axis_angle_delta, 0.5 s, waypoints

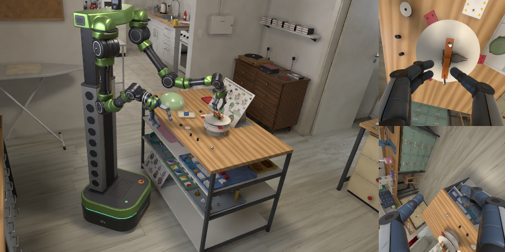R 505 -362 327, 62 -12 -78, -78 -1 -62, 72, tips 0 -45 145, 12 44 147, -12 44 147. L 700 253 193, -4 -5 -100, 58 81 -6, 31, tips 0 25 145, 12 -23 146, -12 -24 146. Base. Camera 1010 -1755 1093, -22 86 -47, 95 29 9

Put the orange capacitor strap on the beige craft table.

right position: 0.0 0.0 0.0; gripper: 7.3; thumb: 0.0 0.0 0.0; index: 0.0 0.0 0.0; middle: 0.0 0.0 0.0
left position: 0.5 1.0 -0.1; rotation: 0.58 0.09 -0.81 0.6; gripper: 3.0; thumb: 0.0 0.0 0.0; index: 0.0 0.0 0.0; middle: 0.0 0.0 0.0
base: 0.0 0.0 0.0
